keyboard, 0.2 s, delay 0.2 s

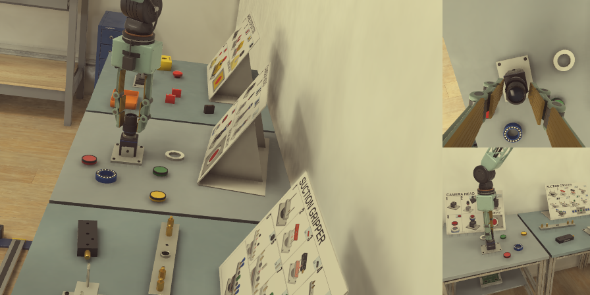R -160 744 1812, 0 100 0, 95 0 -31, 53. Camera 856, 6 40 91, 99 -14 0

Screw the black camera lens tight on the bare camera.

> d1 q18
